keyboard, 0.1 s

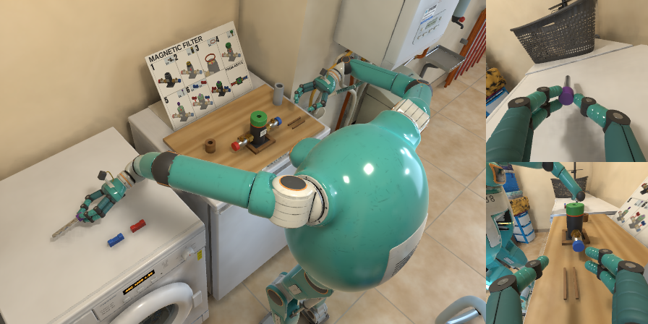R 280 998 1180, -71 34 -61, -65 0 76, 54, tips 0 -36 146, 12 35 147, -12 35 147. L -446 1060 692, -70 23 -67, -60 31 73, 15, tips 0 17 145, 12 -15 147, -12 -14 146. Base. Camera 1116, 3 75 66, 100 -4 0

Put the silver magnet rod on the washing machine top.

L> f6 x14
